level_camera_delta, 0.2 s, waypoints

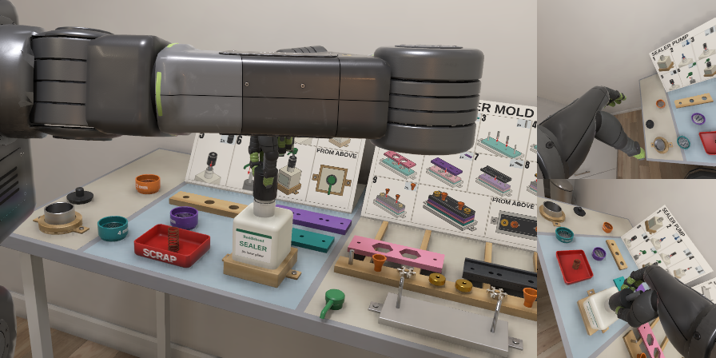R 11 333 878, -1 100 0, -27 0 96, 32, tips 16 24 124, 24 70 125, 6 72 125, -10 43 56, -22 42 51. L -313 44 1026, 0 100 0, -2 0 -100, 96, tips 15 12 123, 21 -106 124, 4 -106 125, -13 -107 122, -28 -104 102. Camera 516, 2 36 93, 100 -5 0

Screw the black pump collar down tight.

R502500501500536499485t502532488i498483495m500483494r500500500l500500500 L500500500
